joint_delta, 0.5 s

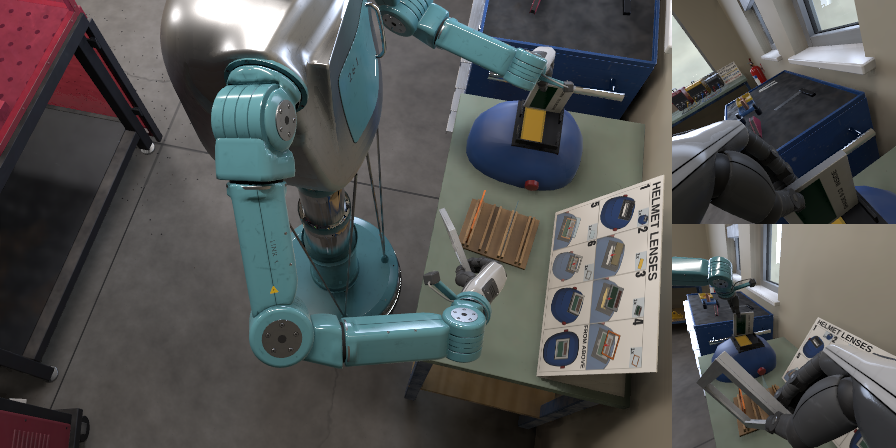R joints 17 54 -32 91 104 -60 -25, 367 -245 1184, -37 46 -81, 78 62 0, 0, tips 15 39 123, 21 51 124, 6 52 124. L joints 20 6 -23 74 -32 -90 111, 483 285 1089, 26 7 -96, -6 -99 -9, 2, tips 16 -37 124, 21 -54 125, 6 -54 125. Torso joints 665. Base. Camera 275 -651 2244, -15 38 -91, 97 24 -6

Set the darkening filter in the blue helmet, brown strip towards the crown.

R500500500499501500499500t506536479i497478488m500488493 L492521468508516504539498t506462480i499523488m499515492
